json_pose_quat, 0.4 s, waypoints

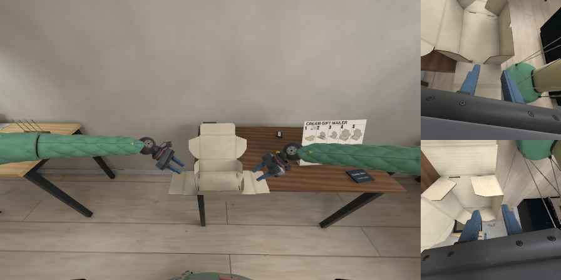R 569 -242 157, -9 65 -76, -97 -21 -7, 40. L 612 163 156, -14 -72 -67, -99 15 5, 40. Base. Head 0 41. Camera 147 -1 777, 75 0 -67, 0 -100 0
{"right": {"position": [0.569, -0.242, 0.157], "rotation": [0.243, -0.737, 0.578, 0.251], "gripper": 0.040}, "left": {"position": [0.612, 0.163, 0.156], "rotation": [0.320, 0.603, -0.688, 0.246], "gripper": 0.040}, "base": [0.000, 0.000, 0.000], "head": [0.000, 0.721]}

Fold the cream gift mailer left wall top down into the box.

{"right": {"position": [0.559, -0.266, 0.154], "rotation": [0.288, -0.578, 0.698, 0.311]}, "left": {"position": [0.613, 0.207, 0.124], "rotation": [0.444, 0.694, -0.525, 0.213]}}
